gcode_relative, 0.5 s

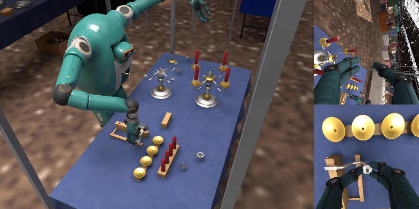R 388 -388 831, 1 0 -100, -1 -100 0, 12, tips 0 -16 145, 12 14 146, -12 12 146. L 558 234 1276, 75 -52 -42, 20 -43 88, 30, tips 0 24 145, 12 -23 147, -12 -23 146. Base. Camera 872 -1184 1883, -31 69 -66, 92 39 -2

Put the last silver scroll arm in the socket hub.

T1 G91 G1 X-0.3 Y-0.4 Z22.3 A0.0 B0.0 C0.0 S0.3
T1 M100 (thumb) 0.0 -1.8 2.1
T1 M100 (index) 0.0 0.9 1.1
T1 M100 (middle) 0.0 2.9 1.6
T2 G91 G1 X0.0 Y0.0 Z0.0 A0.0 B0.0 C0.0 S30.5
